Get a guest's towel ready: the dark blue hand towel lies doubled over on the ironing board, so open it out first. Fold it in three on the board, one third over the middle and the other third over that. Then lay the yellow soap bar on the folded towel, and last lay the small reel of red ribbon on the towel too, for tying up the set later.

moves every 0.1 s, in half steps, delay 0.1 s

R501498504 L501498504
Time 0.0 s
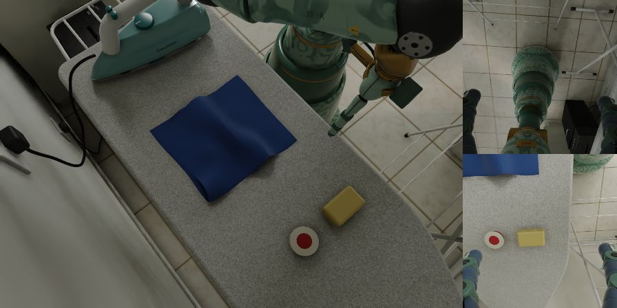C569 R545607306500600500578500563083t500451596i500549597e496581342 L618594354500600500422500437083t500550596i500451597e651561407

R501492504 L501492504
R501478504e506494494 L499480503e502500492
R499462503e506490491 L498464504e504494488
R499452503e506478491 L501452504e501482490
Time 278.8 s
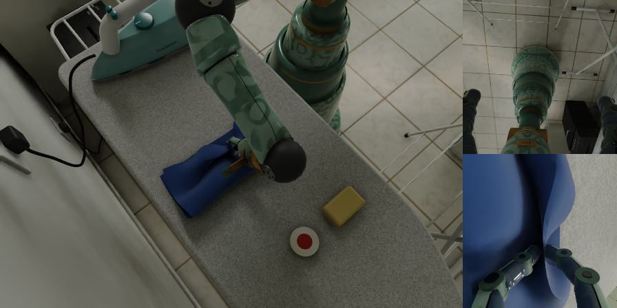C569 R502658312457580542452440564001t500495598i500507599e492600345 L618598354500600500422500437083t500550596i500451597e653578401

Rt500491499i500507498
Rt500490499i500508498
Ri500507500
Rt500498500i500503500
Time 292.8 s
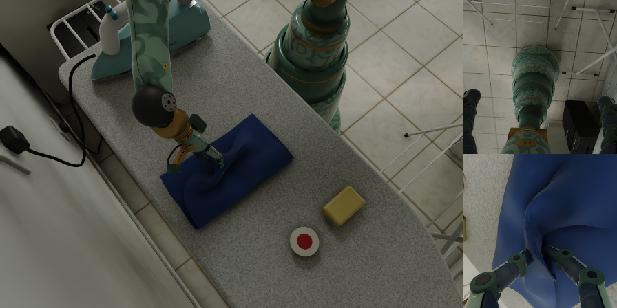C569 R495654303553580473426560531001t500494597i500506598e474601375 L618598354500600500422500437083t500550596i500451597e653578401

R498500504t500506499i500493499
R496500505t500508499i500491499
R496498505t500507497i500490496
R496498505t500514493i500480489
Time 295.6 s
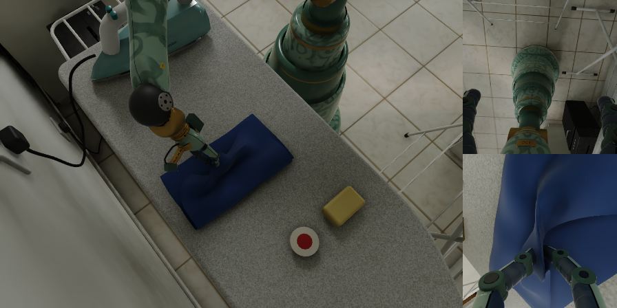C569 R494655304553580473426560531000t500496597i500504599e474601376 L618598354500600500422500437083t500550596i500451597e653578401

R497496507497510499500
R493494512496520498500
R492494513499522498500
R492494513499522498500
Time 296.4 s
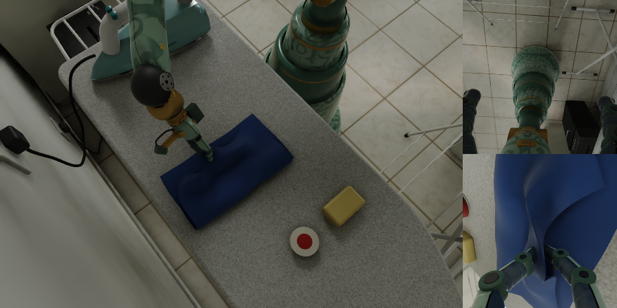C569 R490654307546578457439563548000t500496597i500504599e473599385 L618598354500600500422500437083t500550596i500451597e653578401

R493502512496522498500e498502523
R493502512496520498500
R496500508499512498500
hold
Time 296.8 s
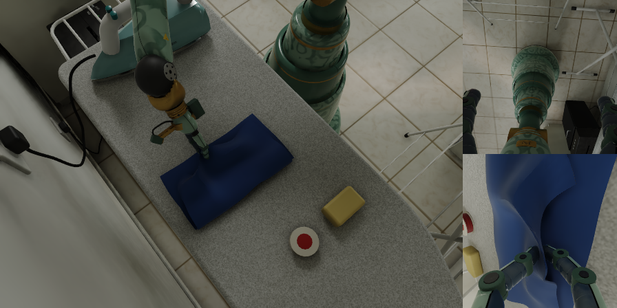C569 R489655308541576449447565555000t500496597i500504599e472598389 L618598354500600500422500437083t500550596i500451597e653578401

hold
hold
hold
Rt500520488
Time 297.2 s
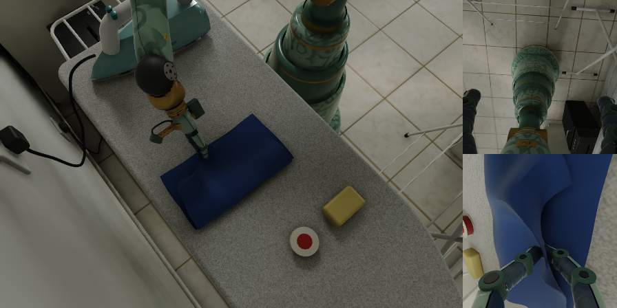C569 R489655308541576450447565555000t500496597i500504599e472598389 L618598354500600500422500437083t500550596i500451597e653578401

Rt500512492i500480486
Rt500497498i500498496
Rt500486499i500512498
Rt500485500i500514498
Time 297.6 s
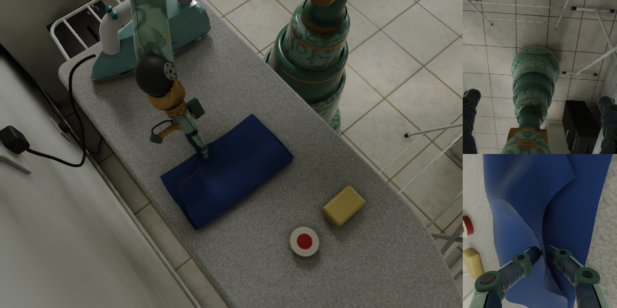C569 R489655308541576450447565555003t500493596i500506597e472598389 L618598354500600500422500437083t500550596i500451597e653578401

Rt500487500
Rt500495500i500507500
hold
Rt500501500
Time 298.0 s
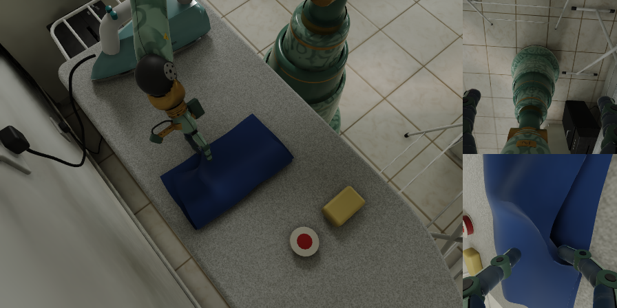C569 R489655308541576450447565555027t500481596i500518597e472598389 L618598354500600500422500437083t500550596i500451597e653578401

hold
hold
R491498515
R481496526
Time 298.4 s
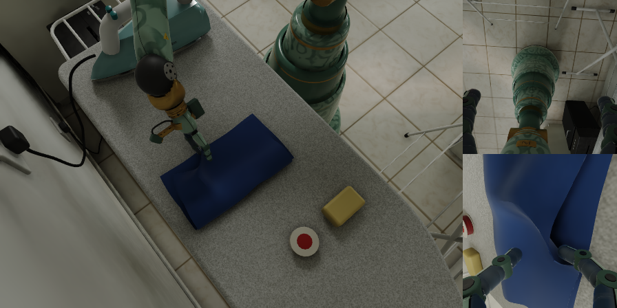C569 R488655309541576450447565555026t500481596i500518597e472598390 L618598354500600500422500437083t500550596i500451597e653578401

R479494530
R483494528
R488496518
hold
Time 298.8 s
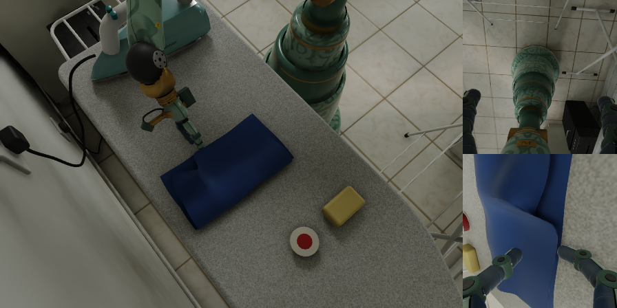C569 R484654314541576450447565555026t500481596i500518597e472599395 L618598354500600500422500437083t500550596i500451597e653578401

R499498503
hold
R498496501
R485486488501492504500
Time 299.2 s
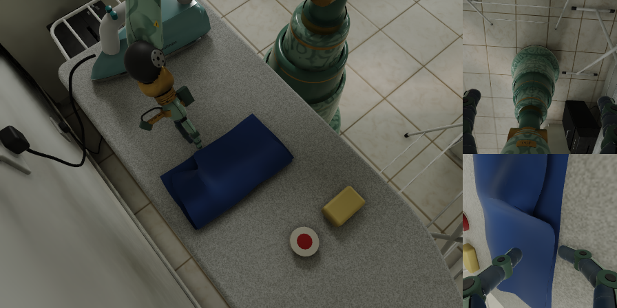C569 R484654314541576450447565555026t500481596i500518597e472599395 L618598354500600500422500437083t500550596i500451597e653578401

R472474473501482509500
R469474460499476510500
R470480455498472508500
R474488453500468507500
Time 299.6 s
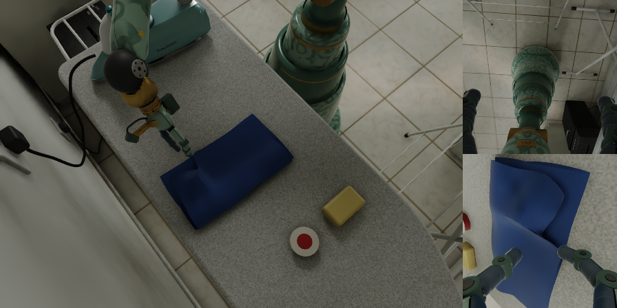C569 R478650306544579457435561545026t500481596i500518597e473600384 L618598354500600500422500437083t500550596i500451597e653578401

R477496453497468507500
R483498459496472505500
R488496467498478504500
R493496483499486503500
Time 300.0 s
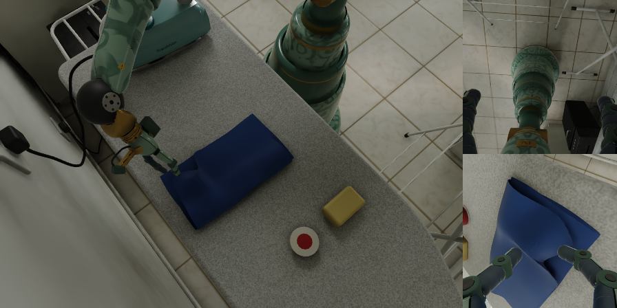C569 R474649296549580466424559529026t500481596i500518597e477602368 L618598354500600500422500437083t500550596i500451597e653578401

hold
hold
hold
R523512509
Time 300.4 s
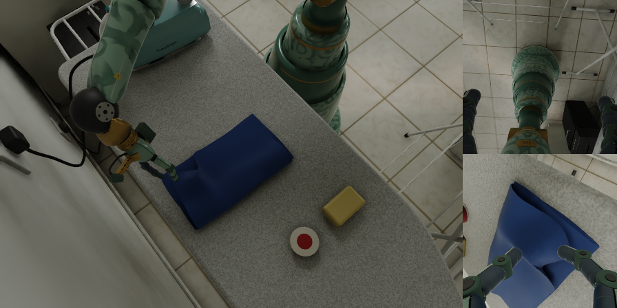C569 R473649296550580467424558527026t500481596i500518597e478602367 L618598354500600500422500437083t500550596i500451597e653578401

R542526513
R538530514
R524528511
R512522504
